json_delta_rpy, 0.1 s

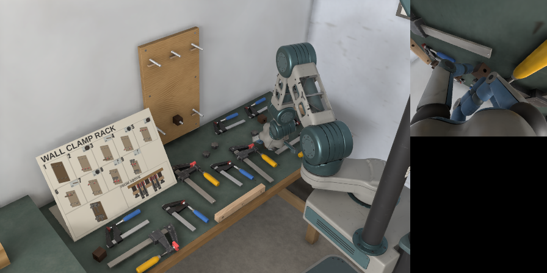R 572 -53 37, 56 -33 -76, 50 86 0, 39, tips 0 -29 157, -23 0 96, 0 29 157, 14 0 124. Base. Camera -412 940 1119, 65 -45 -61, -57 -82 0

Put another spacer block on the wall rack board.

{"arm": {"position": {"x": -0.3, "y": -0.7, "z": -3.1}}}
